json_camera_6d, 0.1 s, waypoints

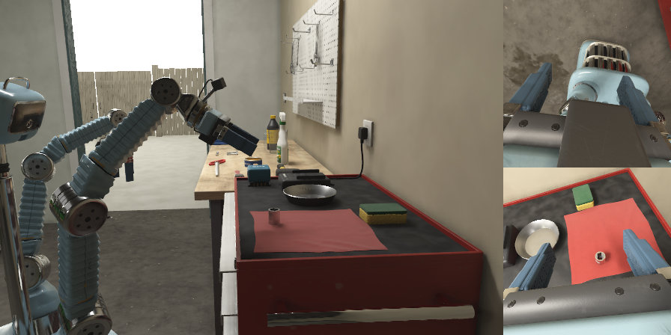R -1 -52 899, 86 50 5, -6 20 -98, 94. L -499 34 1496, 2 98 20, 74 12 -66, 94. Camera 1274, -2 -98 -20
{"right": {"position": [-0.001, -0.052, 0.899], "rotation": [0.499, -0.843, -0.201, -0.061, 0.197, -0.979], "gripper": 0.094}, "left": {"position": [-0.499, 0.034, 1.496], "rotation": [0.671, -0.157, 0.725, 0.741, 0.122, -0.660], "gripper": 0.094}}

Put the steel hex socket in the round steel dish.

{"right": {"position": [0.007, -0.017, 0.902], "rotation": [0.579, -0.785, -0.218, -0.087, 0.207, -0.975], "gripper": 0.067}, "left": {"position": [-0.499, 0.035, 1.496], "rotation": [0.671, -0.158, 0.724, 0.741, 0.122, -0.660], "gripper": 0.094}}
